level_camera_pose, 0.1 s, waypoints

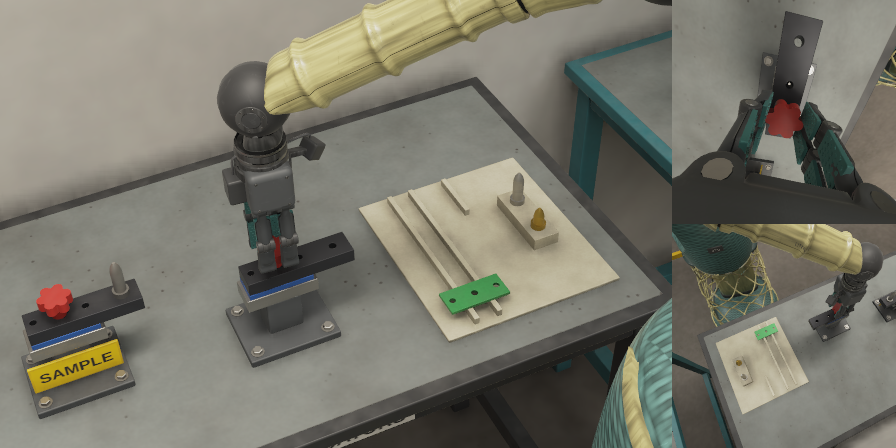R -136 991 1046, 0 100 0, 31 0 -95, 37. Camera 1996, -4 68 74, 100 5 0
R466748511500600500531500405037

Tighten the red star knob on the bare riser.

R466747511500600500532500405028
